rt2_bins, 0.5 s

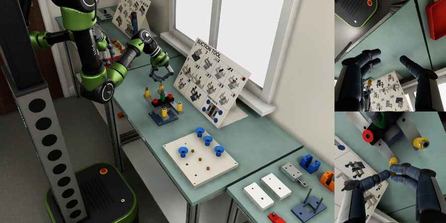R 463 -106 154, 6 -6 -100, -76 64 -9, 0, tips 0 -8 129, 12 8 131, -12 8 131. L 318 165 188, 26 -6 -96, 68 72 14, 42, tips 0 30 145, 12 -29 146, -12 -29 146. Base. Camera -213 -1152 970, 43 64 -63, 83 -56 -1

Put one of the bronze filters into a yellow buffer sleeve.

0 128 129 120 128 130 128 255 128 128 128 128 128 128 128 128 128 128 128 128 128 128 128 170 128 128 128 128 128 128 128 128 128 128 128 128
